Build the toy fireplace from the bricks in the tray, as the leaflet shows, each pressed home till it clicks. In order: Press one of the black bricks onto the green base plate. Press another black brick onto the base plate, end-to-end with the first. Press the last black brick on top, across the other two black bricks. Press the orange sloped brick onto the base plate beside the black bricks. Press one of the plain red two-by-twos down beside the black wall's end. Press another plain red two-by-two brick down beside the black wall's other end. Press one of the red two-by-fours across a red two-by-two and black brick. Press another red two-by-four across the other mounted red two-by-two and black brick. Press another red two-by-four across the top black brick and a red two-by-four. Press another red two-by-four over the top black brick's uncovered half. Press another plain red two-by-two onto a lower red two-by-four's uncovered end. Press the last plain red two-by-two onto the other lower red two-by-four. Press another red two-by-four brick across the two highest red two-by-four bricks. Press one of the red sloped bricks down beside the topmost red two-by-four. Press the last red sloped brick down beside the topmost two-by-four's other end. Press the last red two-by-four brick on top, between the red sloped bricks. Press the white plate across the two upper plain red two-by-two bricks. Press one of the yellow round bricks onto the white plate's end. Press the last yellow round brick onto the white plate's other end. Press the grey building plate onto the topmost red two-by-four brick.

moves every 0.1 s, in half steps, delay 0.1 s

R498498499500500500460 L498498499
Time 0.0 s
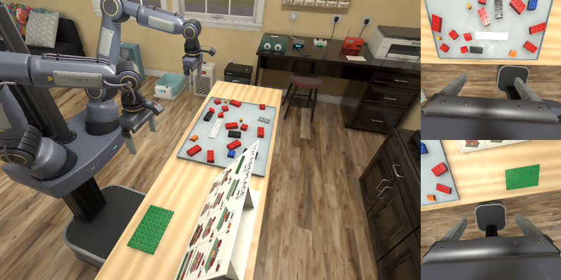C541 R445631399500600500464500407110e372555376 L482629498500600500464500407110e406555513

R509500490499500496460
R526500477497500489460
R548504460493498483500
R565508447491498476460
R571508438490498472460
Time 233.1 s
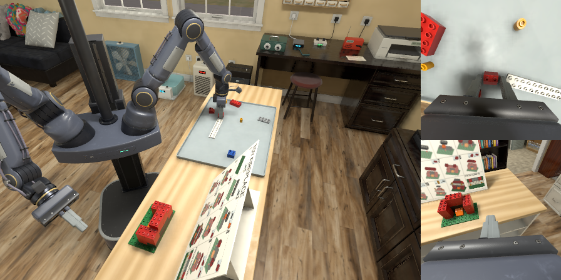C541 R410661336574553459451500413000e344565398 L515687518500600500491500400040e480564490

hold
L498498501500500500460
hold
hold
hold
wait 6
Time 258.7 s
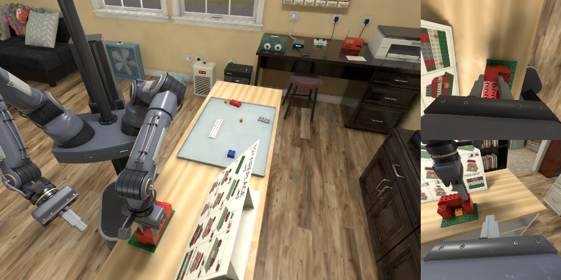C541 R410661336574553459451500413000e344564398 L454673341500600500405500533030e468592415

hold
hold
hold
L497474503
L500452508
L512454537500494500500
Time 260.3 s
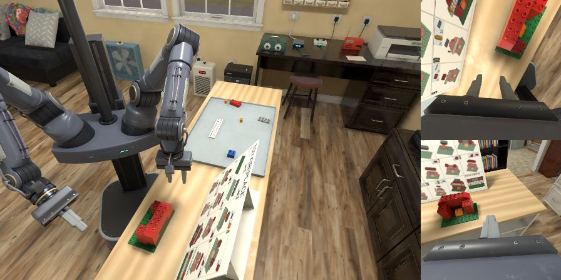C541 R410661336574553459452500413000e344565398 L473664386500600499400500506039e478567452

L536498593502484501500
L536500593500484500500
L538500593500484500500
L538500593502484501500
L535502590502484501500
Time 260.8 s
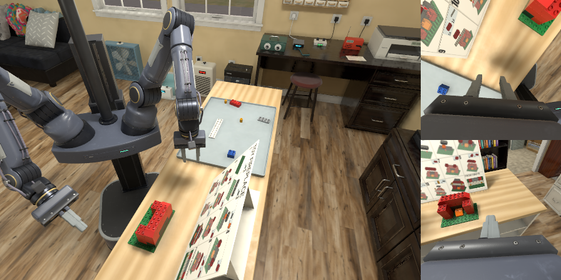C541 R410661336574553459452500413000e344565398 L483664412500600499400500490039e473559472

L535502590501484498500
L534502592501484498500
L535504590500484500500
L537504591500484500500
L537502591500484500500
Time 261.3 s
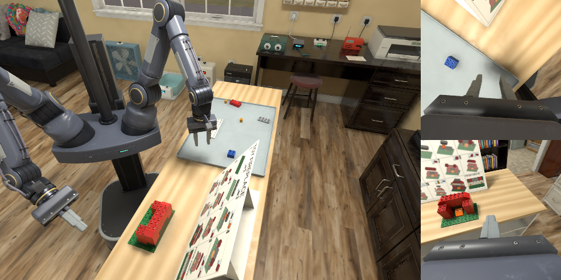C541 R410661336574553459452500413000e344565398 L493666436500600499403500475039e463553484

L537502597502484501500
L537504597502484501500
L536506593501484498500
L534506592501484498500
L533504590500484500500
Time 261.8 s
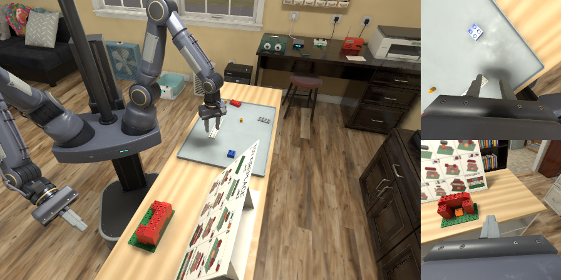C541 R410661336574553459452500413000e344565398 L504667462500600499408500461039e457551488

L536504595500484500500
L535502597502484499500
L535502599502484499500
L535504599500484500500
L534502594500484500500
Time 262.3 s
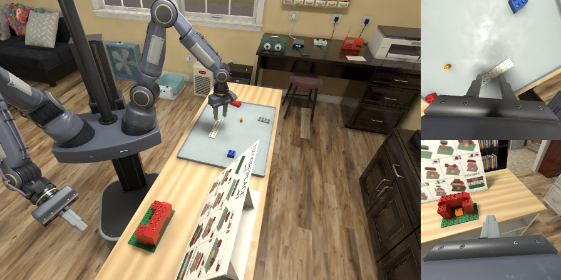C541 R410661336574553459452500413000e344565398 L514668488500600500415500447039e459552487

L535502590500484500500
L536504588501484498500
L534506588501484498500e539522516
L534506594502484499500
L536504595502484501500
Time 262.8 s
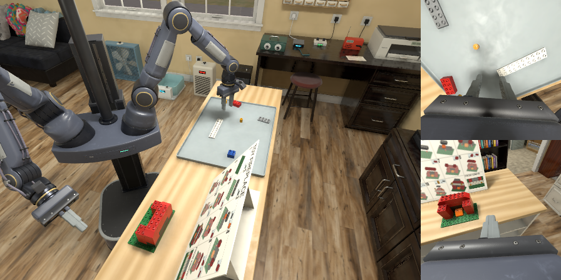C541 R410661336574553459452500413000e344565398 L524670512500600500424500435039e470557489

L537504597500484500500
L535504599500484500500
L535504597501484498500
L535504590501484498500
L526516571501486498500
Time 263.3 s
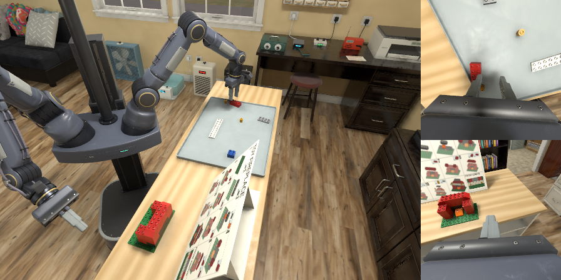C541 R410661336574553459452500413000e344565398 L534671538500600500435500424039e482567497

L517530547501492498500
L508534523
L501528504
L498514499500498500500
L498504499
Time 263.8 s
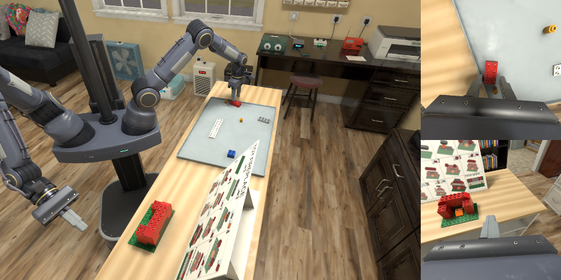C541 R410661336574553459451500413000e344565398 L537679547500600500439500421039e489576503

hold
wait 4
L496498501
hold
hold
hold
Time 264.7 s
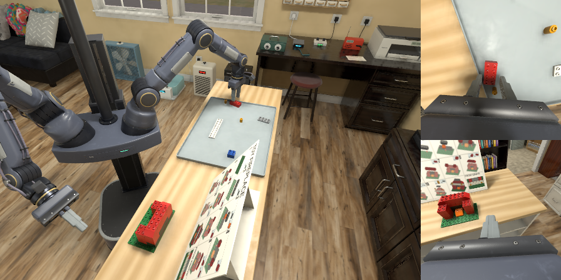C541 R410661336574553459451500413000e344565398 L537679547500600500440500420039e489576503

L500508500500502500500
L502518501
L502524501500502500500
L500526500
L498524499
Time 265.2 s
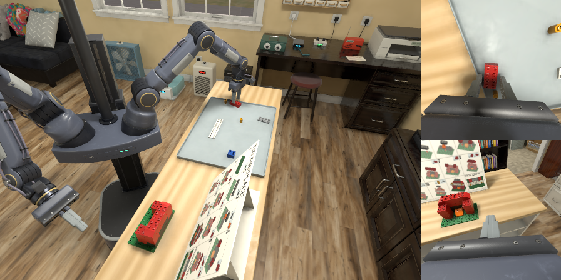C541 R410661336574553459451500413000e344565398 L538683546500600500438500421039e491578504

L498514501
L498506501
hold
hold
L498500501500500500460
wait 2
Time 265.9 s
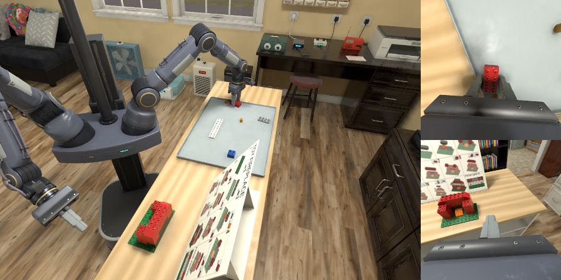C541 R410661336574553459451500413000e344565398 L538686546500600500438500421039e492580504

hold
hold
hold
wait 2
L498476501
L498452499
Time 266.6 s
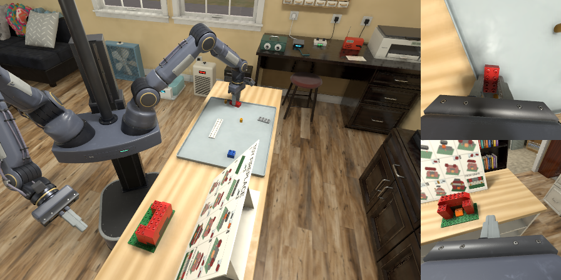C541 R410661336574553459451500413000e344565398 L538686546500600500438500421030e492580504

L493430488501504498500
L485426468500506500500
L474444442500510500500
L466470420500514500500
L461486410498516499500
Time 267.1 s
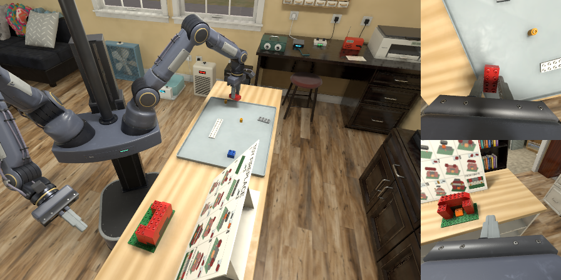C541 R410661336574553459451500413000e344565398 L535671539500600500435500424030e484569498

L460488412498516501500
L461490410499516502500
L461492409500516500500
L461490409500516500500
L462488411500516500500
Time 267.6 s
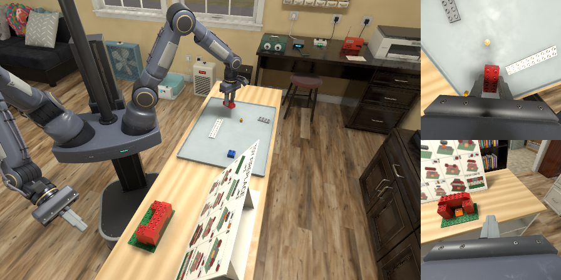C541 R410661336574553459451500413000e344565398 L525668514500600500424500435030e471558490

L464488414498516499500
L464488414498518501500
L463488415499516502500
L462488413500516500500
L461488415500516500500
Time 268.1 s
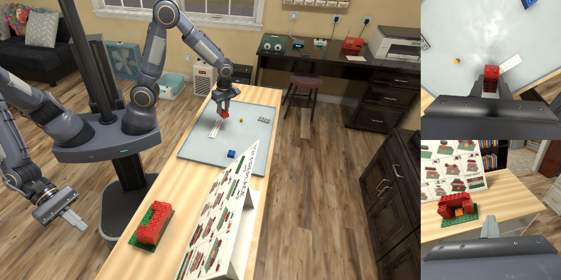C541 R410661336574553459451500413000e344565398 L515666490500600500415500448030e459552488

L462488413500516500500
L461486410498516501500
L461486410498516501500
L460486412500516500500
L457488414500518500500
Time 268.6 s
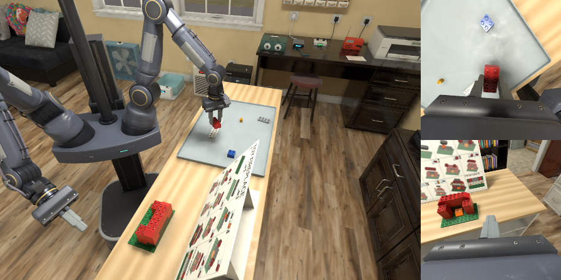C541 R410661336574553459451500413000e344565398 L506662465500600500408500461030e453550489

L458486412498518499500
L460488412498516501500
L462490411499516502500
L466490408500516500500
L463490409500516500500
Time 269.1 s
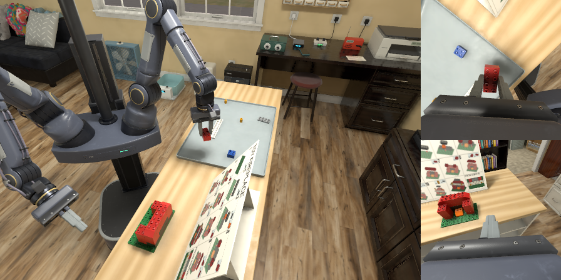C541 R410661336574553459451500413000e344565398 L495659441500600500403500477030e457551488

L460492412498516499500
L459492410498516499500
L461492410499516502500e548524458
L462494411499516502500e548526452
L462494411498516499500e542526444
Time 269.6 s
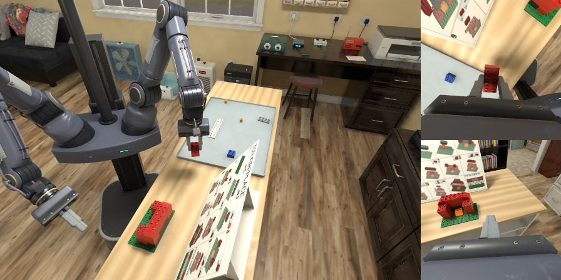C541 R410661336574553459451500413000e344565398 L485657416500600501400500492030e468556479

L459492410498518499500
L456494411500518500500
L459496414500516500500
L460494412498516499500
L461492410498516499500
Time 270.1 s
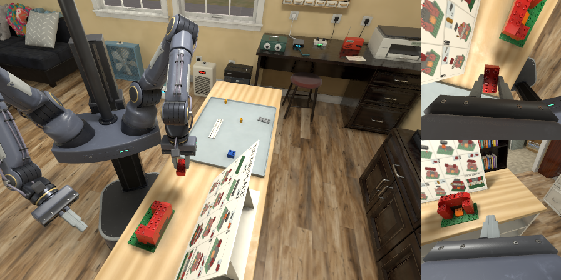C541 R410661336574553459451500413000e344564398 L474656391500600501400500508030e477563461

L461492410498516499500
L462492413498516499500
L462492413498516499500
L464494414500516500500
L466500414500516500500
